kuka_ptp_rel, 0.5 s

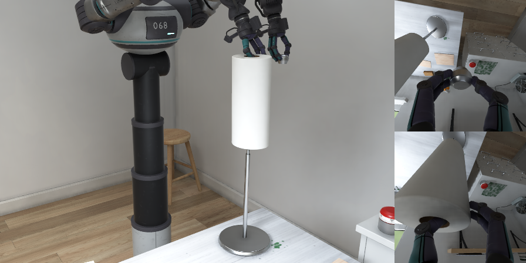R joints 118 -21 27 40 -26 -51 -70, 491 50 1261, 45 12 -88, -32 95 -3, 21, tips 0 -16 95, 8 16 96, -8 16 96. L joints 134 30 35 91 115 51 135, 433 197 1251, 34 2 -94, -6 100 0, 24, tips 0 19 95, 8 -16 97, -8 -16 97. Torso joints 574. Camera 1269 -686 1422, -77 55 -31, 58 82 0

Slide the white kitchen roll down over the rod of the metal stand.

R: PTP_REL {A1 -0.45, A2 -0.15, A3 -0.09, A4 -0.67, A5 -0.01, A6 -0.20, A7 -0.13}
R: GRIP(6.4)
L: GRIP(9.0)
